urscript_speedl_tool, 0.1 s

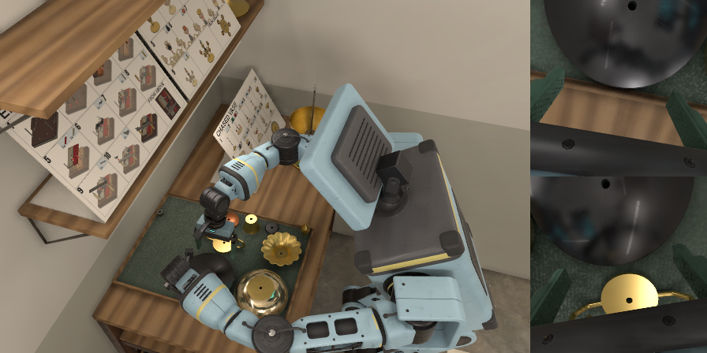R -175 1214 782, -6 98 -20, -95 0 31, 110. L -227 1213 621, 7 98 19, 95 0 -31, 109. Base. Camera 1274, -1 74 67, 100 1 0

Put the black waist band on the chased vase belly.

speedl(in_tool([-0.017, 0.008, 0.041, 0.00, 0.00, 0.00]), a=5) # right
rq_move(1) # right
speedl(in_tool([-0.007, -0.003, 0.032, 0.00, 0.00, 0.00]), a=5) # left
rq_move(1) # left
set_base([0.000, 0.000, 0.00])
